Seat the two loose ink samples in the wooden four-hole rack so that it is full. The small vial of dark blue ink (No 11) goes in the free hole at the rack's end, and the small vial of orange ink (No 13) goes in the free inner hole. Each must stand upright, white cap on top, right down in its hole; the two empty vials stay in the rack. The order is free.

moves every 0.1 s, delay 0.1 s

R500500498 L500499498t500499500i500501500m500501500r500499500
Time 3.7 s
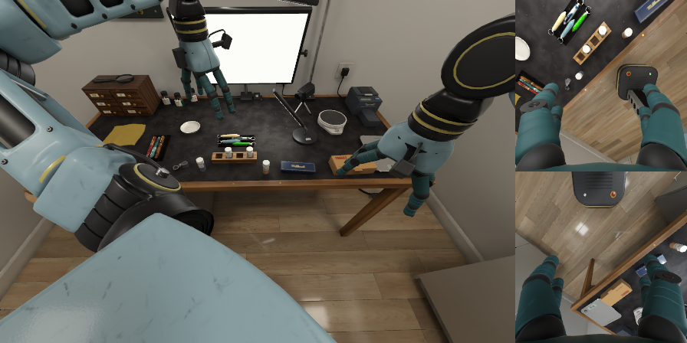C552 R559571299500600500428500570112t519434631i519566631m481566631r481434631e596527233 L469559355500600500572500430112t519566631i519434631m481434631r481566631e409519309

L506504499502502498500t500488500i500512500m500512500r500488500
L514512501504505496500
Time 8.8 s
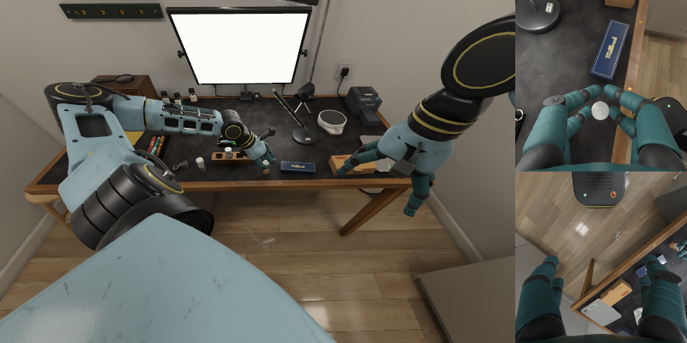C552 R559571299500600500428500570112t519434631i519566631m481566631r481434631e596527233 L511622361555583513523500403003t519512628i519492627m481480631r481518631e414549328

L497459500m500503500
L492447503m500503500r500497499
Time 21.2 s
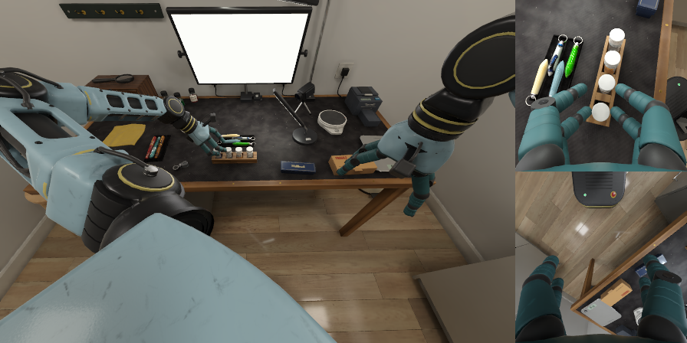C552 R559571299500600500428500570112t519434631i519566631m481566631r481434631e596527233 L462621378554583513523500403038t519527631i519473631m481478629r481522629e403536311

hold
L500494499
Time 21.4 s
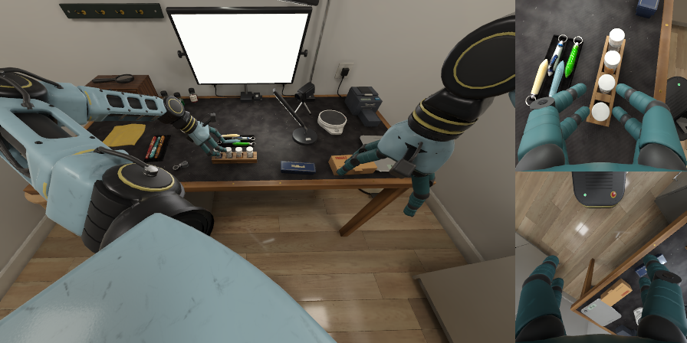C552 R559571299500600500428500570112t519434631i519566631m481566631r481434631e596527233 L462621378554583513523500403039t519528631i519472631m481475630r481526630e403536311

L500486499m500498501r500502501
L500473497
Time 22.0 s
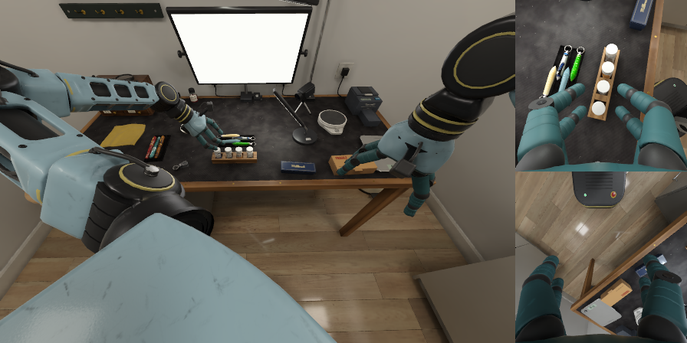C552 R559571299500600499428501570112t519434631i519566631m481566631r481434631e596527233 L462607375554583513523500403050t519533632i519468631m481468631r481533631e402530306

L501461454e492481455
L501471456e492490458
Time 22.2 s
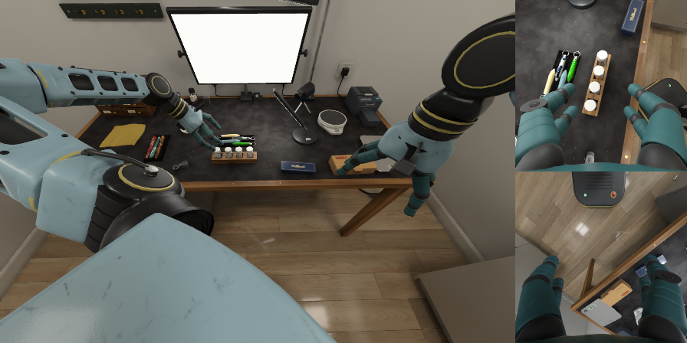C552 R559571299500600499428501570112t519434631i519566631m481566631r481434631e596527233 L462600369554583514523501403074t519546632i519455631m481455631r481545631e401526300

L501480464e492499466
L500487475e494503477
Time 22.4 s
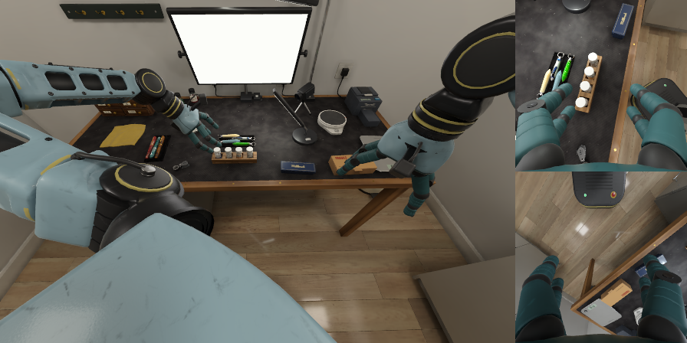C552 R559571299500600499428500570112t519434631i519566631m481566631r481434631e596527233 L462595362554583514523501403078t519547631i519453631m481453631r481547631e400523293

hold
L500497493
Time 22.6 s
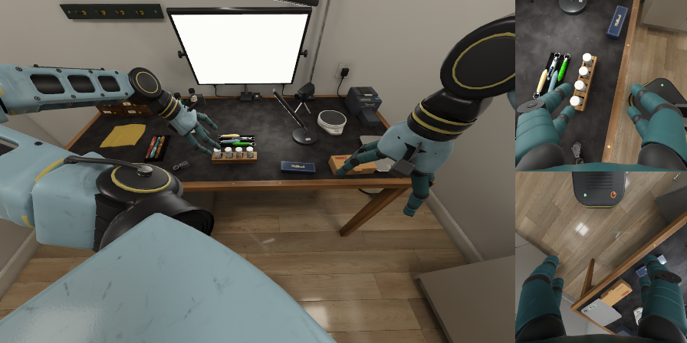C552 R559571300500600499428500570112t519434631i519566631m481566631r481434631e596527234 L462594359554583514523501403079t519548631i519453631m481453631r481548631e398523288

hold
hold
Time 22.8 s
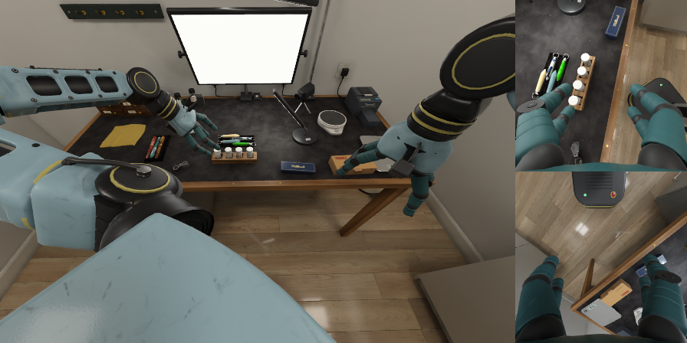C552 R559571300500600499428500570112t519434631i519566631m481566631r481434631e596527233 L462593358554583513523500403079t519548631i519453631m481453631r481548631e398524286

hold
hold
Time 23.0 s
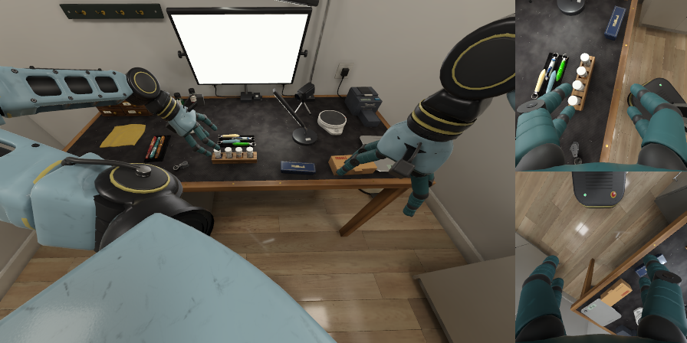C552 R559571299500600500428500570112t519434631i519566631m481566631r481434631e596527233 L462593358554583513523500403079t519548631i519453631m481453631r481548631e398524286

hold
hold
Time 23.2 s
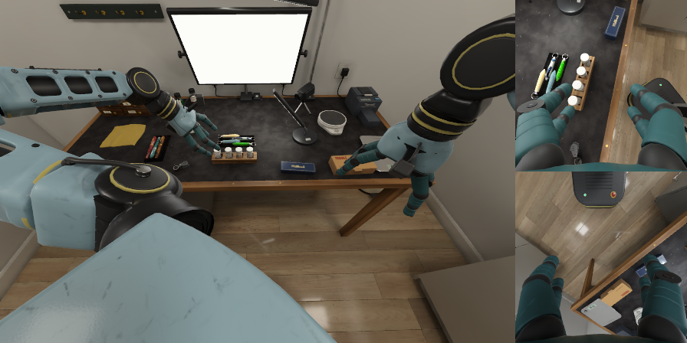C552 R559571299500600500428500570112t519434631i519566631m481566631r481434631e596527233 L462593358554583513523500403079t519548631i519453631m481453631r481548631e398524286

hold
hold
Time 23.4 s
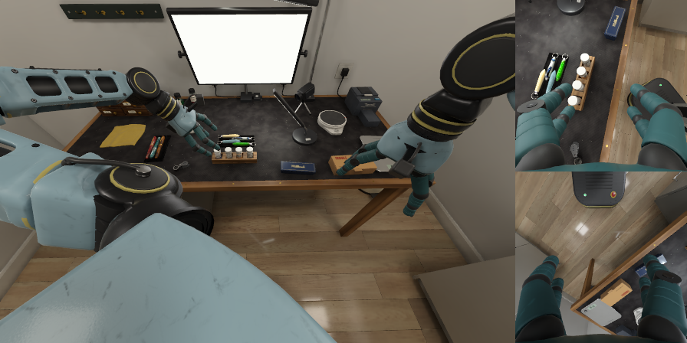C552 R559571299500600500428500570112t519434631i519566631m481566631r481434631e596527233 L462593358554583513523500403079t519548631i519453631m481453631r481548631e398524286

done
